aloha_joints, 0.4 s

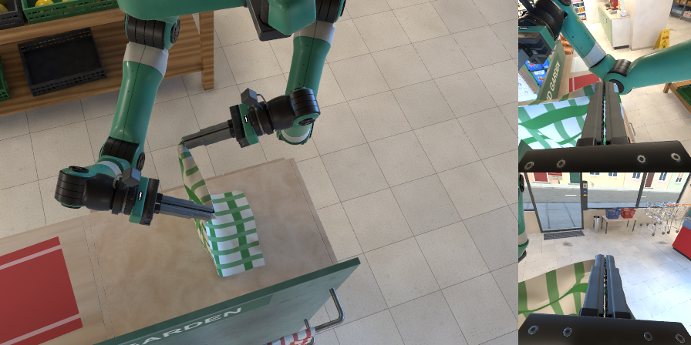R joints 29 52 93 -91 107 -36, 447 -183 1573, 33 91 -25, 94 -34 0, 2. L joints -26 44 121 -117 102 -14, 279 -175 1562, -6 -95 -32, -100 6 0, 2. Torso joints 621. Base. Camera 810 -250 2488, -41 19 -89, 27 96 8
[-0.459, 0.763, 2.116, -2.034, 1.782, -0.251, 0.03, 0.509, 0.913, 1.631, -1.583, 1.866, -0.620, 0.02, 0.621, 0.000, 0.000, 0.000]

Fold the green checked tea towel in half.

[-0.684, 0.648, 1.962, -2.350, 1.636, -0.409, 0.03, 0.664, 0.773, 1.469, -1.598, 1.891, -0.932, 0.02, 0.621, 0.000, 0.000, 0.000]
